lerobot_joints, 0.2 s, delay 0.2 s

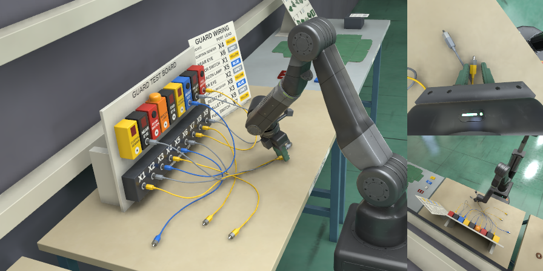R joints 16 38 100 -27 52 128, 429 -248 18, -22 -31 -93, -82 58 0, 28. Torso joints 380. Base. Camera -36 1201 914, 42 -78 -46, -90 -42 -10
{"j1.pos": 15.9, "j2.pos": 38.2, "j3.pos": 100.4, "j4.pos": -26.8, "j5.pos": 52.1, "j6.pos": 127.8, "grip.pos": 26, "t1.pos": 380.3, "forward.pos": 0.0, "left.pos": 0.0, "turn_left.pos": 0.0}

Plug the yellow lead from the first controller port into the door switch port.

{"j1.pos": 15.9, "j2.pos": 38.3, "j3.pos": 100.3, "j4.pos": -26.7, "j5.pos": 52.1, "j6.pos": 127.7, "grip.pos": 0, "t1.pos": 380.3, "forward.pos": 0.1, "left.pos": 0.0, "turn_left.pos": 0.0}
